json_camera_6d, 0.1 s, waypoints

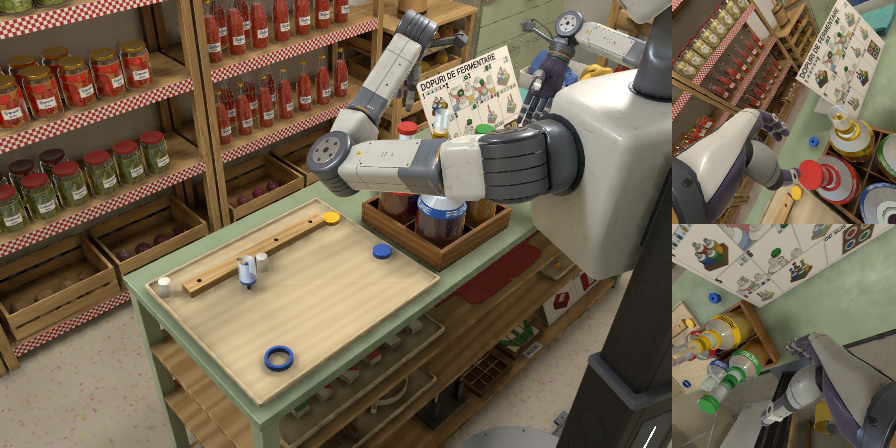R 487 -300 1541, -48 76 -44, -2 50 87, 96, tips 15 -12 123, 21 106 124, 4 106 125, -13 107 122, -28 104 102. L 162 -291 1414, 0 79 61, 11 61 -79, 53, tips 15 -13 124, 24 -80 125, 6 -80 125, -10 -40 66, -21 -39 59. Base. Camera 963, 0 -80 -61
{"right": {"position": [0.487, -0.300, 1.541], "rotation": [-0.877, -0.424, 0.228, -0.016, 0.498, 0.867], "gripper": 0.096, "thumb": [0.015, -0.012, 0.123], "index": [0.021, 0.106, 0.124], "middle": [0.004, 0.106, 0.125], "ring": [-0.013, 0.107, 0.122], "little": [-0.028, 0.104, 0.102]}, "left": {"position": [0.162, -0.291, 1.414], "rotation": [0.994, -0.067, 0.090, 0.112, 0.607, -0.787], "gripper": 0.053, "thumb": [0.015, -0.013, 0.124], "index": [0.024, -0.080, 0.125], "middle": [0.006, -0.080, 0.125], "ring": [-0.010, -0.040, 0.066], "little": [-0.021, -0.039, 0.059]}, "base": [0.000, 0.000, 0.000]}

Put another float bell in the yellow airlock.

{"right": {"position": [0.486, -0.300, 1.541], "rotation": [-0.877, -0.423, 0.228, -0.015, 0.498, 0.867], "gripper": 0.096, "thumb": [0.015, -0.012, 0.123], "index": [0.021, 0.106, 0.124], "middle": [0.004, 0.106, 0.125], "ring": [-0.013, 0.107, 0.122], "little": [-0.028, 0.104, 0.102]}, "left": {"position": [0.085, -0.259, 1.387], "rotation": [0.978, -0.122, 0.169, 0.208, 0.594, -0.777], "gripper": 0.053, "thumb": [0.015, -0.013, 0.124], "index": [0.024, -0.081, 0.125], "middle": [0.006, -0.081, 0.125], "ring": [-0.010, -0.040, 0.066], "little": [-0.021, -0.039, 0.059]}, "base": [0.000, 0.000, 0.000]}
